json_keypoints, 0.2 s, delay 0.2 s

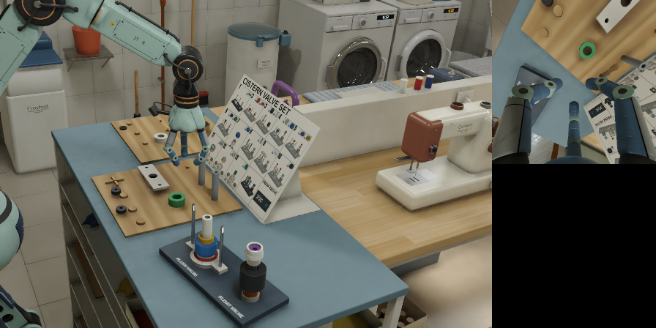R 495 -158 182, 0 0 -100, 96 29 0, 42, tips 0 -29 147, 25 15 147, -25 15 147. Base. Camera 36 -1411 902, 40 78 -48, 91 -42 6
{"arm": {"points": [495.1, -158.0, 301.7, 465.3, -167.0, 181.7, 524.8, -148.8, 181.8], "thumb": [0.0, -28.9, 146.8], "index": [25.3, 14.5, 146.7], "middle": [-25.3, 14.8, 146.7]}, "base": [0.0, 0.0, 0.000]}

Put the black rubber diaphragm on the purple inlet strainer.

{"arm": {"points": [489.3, -72.2, 300.2, 460.2, -83.5, 180.2, 518.5, -61.9, 180.2], "thumb": [0.0, -28.8, 146.8], "index": [25.1, 14.5, 146.7], "middle": [-25.8, 14.5, 146.3]}, "base": [-0.1, -0.3, 0.000]}
